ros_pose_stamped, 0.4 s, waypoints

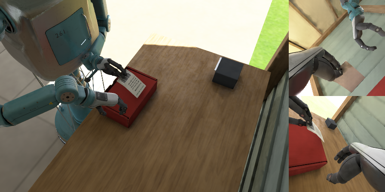R 477 -145 944, 6 6 -100, 70 71 9, 47, tips 15 16 125, 21 78 125, 4 78 125. L 401 13 951, 97 9 -25, -25 12 -96, 0, tips 15 -40 123, 21 -52 124, 4 -50 125. Base. Camera 847 -445 1689, -34 47 -81, 81 58 0
right_pose: {position: {x: 0.4769, y: -0.1445, z: 0.9436}, orientation: {x: 0.377, y: 0.925, z: 0.040, w: 0.017}}
right_gripper: {position: 0.0474}
right_thumb: {thumb_x: 0.0151, thumb_y: 0.0155, thumb_z: 0.1246}
right_index: {index_x: 0.0213, index_y: 0.0779, index_z: 0.1254}
right_middle: {middle_x: 0.0040, middle_y: 0.0779, middle_z: 0.1254}
left_pose: {position: {x: 0.4013, y: 0.0133, z: 0.9510}, orientation: {x: -0.542, y: 0.573, z: -0.381, w: 0.482}}
left_gripper: {position: 0.0000}
left_thumb: {thumb_x: 0.0151, thumb_y: -0.0403, thumb_z: 0.1231}
left_index: {index_x: 0.0207, index_y: -0.0519, index_z: 0.1244}
left_middle: {middle_x: 0.0037, middle_y: -0.0496, middle_z: 0.1251}
base: {forward: 0.0000, left: 0.0000, turn_left: 0.000}

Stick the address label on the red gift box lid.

right_pose: {position: {x: 0.4769, y: -0.1446, z: 0.9435}, orientation: {x: 0.377, y: 0.925, z: 0.040, w: 0.017}}
right_gripper: {position: 0.0475}
right_thumb: {thumb_x: 0.0151, thumb_y: 0.0153, thumb_z: 0.1246}
right_index: {index_x: 0.0214, index_y: 0.0785, index_z: 0.1254}
right_middle: {middle_x: 0.0040, middle_y: 0.0785, middle_z: 0.1253}
left_pose: {position: {x: 0.3901, y: -0.0066, z: 0.9291}, orientation: {x: -0.537, y: 0.573, z: -0.385, w: 0.484}}
left_thumb: {thumb_x: 0.0145, thumb_y: -0.0501, thumb_z: 0.1193}
left_index: {index_x: 0.0209, index_y: -0.0471, index_z: 0.1225}
left_middle: {middle_x: 0.0046, middle_y: -0.0454, middle_z: 0.1230}
base: {forward: -0.0001, left: 0.0000, turn_left: 0.000}
